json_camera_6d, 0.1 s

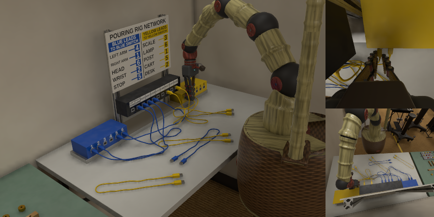R 157 -67 1912, 6 95 31, 65 -27 71, 14. Base. Camera 864, -6 -89 -44
{"arm": {"position": [0.157, -0.067, 1.912], "rotation": [-0.762, -0.164, 0.627, 0.646, -0.274, 0.713], "gripper": 0.014}, "base": [0.000, 0.000, 0.000]}

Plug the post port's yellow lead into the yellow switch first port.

{"arm": {"position": [0.154, -0.068, 1.914], "rotation": [-0.762, -0.167, 0.625, 0.645, -0.277, 0.712], "gripper": 0.008}, "base": [0.000, 0.000, 0.000]}
